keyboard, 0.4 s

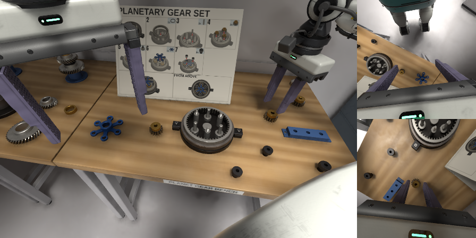R 292 343 394, -1 100 0, -36 0 93, 46. L -127 202 195, 0 100 0, -89 0 -45, 128. Base. Head -27 46. Camera 1264, 0 72 69, 100 0 0

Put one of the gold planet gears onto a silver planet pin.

R> d12 f14 w4
